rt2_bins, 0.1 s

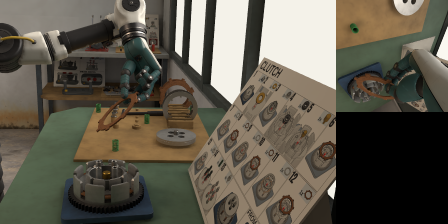R 384 -562 964, -62 -60 -51, 71 -13 -69, 0, tips 15 40 124, 23 52 126, 6 53 125, -10 44 56, -22 42 50. Base. Camera 57 -1351 1175, 46 84 -28, 88 -47 4

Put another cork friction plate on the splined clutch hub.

0 120 118 126 131 142 142 255 128 128 128 128 128 128 128 128 128 128 128 128 128 128 128 128 128 128
